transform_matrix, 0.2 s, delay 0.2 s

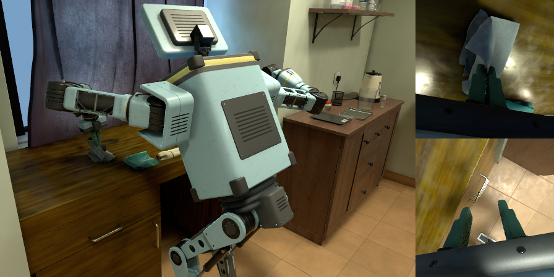R 242 -632 932, 17 -20 -97, -76 -65 0, 40. L 565 220 838, 0 -15 -99, 1 -99 15, 3. Base. Camera -730 878 1399, 64 -68 -36, -72 -69 4
right matrix: 0.628 -0.759 0.170 0.242 -0.733 -0.651 -0.199 -0.632 0.261 0.000 -0.965 0.932; gripper: 0.040
left matrix: 1.000 0.008 0.000 0.565 0.008 -0.988 -0.152 0.220 -0.001 0.152 -0.988 0.838; gripper: 0.003
base: 0.000 0.000 0.000

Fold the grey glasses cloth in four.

right matrix: 0.629 -0.759 0.170 0.242 -0.733 -0.651 -0.199 -0.632 0.261 0.001 -0.965 0.932
left matrix: 1.000 0.010 0.001 0.565 0.010 -0.982 -0.186 0.184 -0.001 0.186 -0.983 0.844; gripper: 0.004
